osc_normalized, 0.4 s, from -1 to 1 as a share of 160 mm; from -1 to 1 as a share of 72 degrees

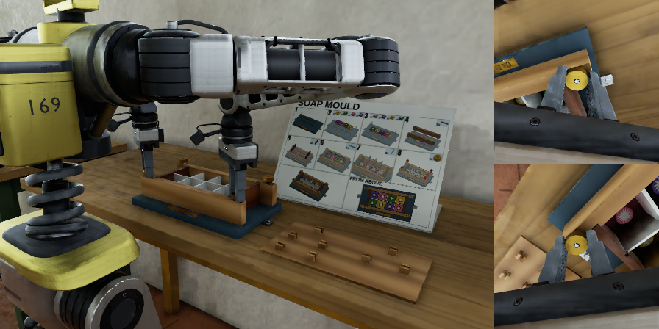R 295 -148 930, 0 0 -100, 54 84 0, 25. L 293 144 930, 0 0 -100, 51 86 0, 26. Base. Camera -335 -616 1233, 78 55 -29, 57 -82 0

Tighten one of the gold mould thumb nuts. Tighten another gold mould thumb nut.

[0.000, 0.000, 0.000, 0.000, 0.000, -0.704, 1.00, 0.000, 0.000, -0.002, 0.000, 0.000, -0.701, 1.00, 0.000, 0.000, 0.000]
